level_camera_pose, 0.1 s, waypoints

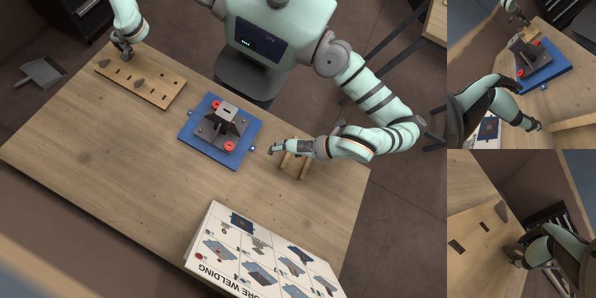R -277 639 563, 9 98 15, -87 0 49, 20, tips 13 23 105, 18 55 105, 4 56 105. L 260 572 176, 0 100 0, 99 0 -16, 70, tips 13 2 105, 18 -81 106, 3 -81 105. Base. Camera 690, 11 95 30, 99 -12 0
R431660391509598515413500549020t500500500i500500500m500500500 L565643294500600500599500484070t500500500i500500500m500500500 B500500500

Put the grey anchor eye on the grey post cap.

R431662391509599515413500549020 B501500500
